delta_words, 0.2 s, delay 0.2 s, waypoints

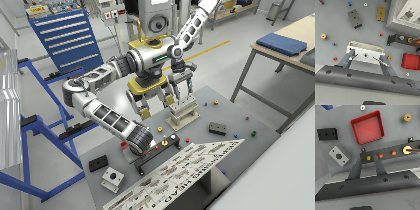R -100 589 272, -15 97 21, 82 0 57, 36. L 111 521 560, 24 91 -35, -83 0 -56, 72. Base. Camera 714, -3 73 68, 100 5 0

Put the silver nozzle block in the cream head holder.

R right 0 tipaway 0 L right 7 down 5 near 11 tipaway 0 close 10 B500500500
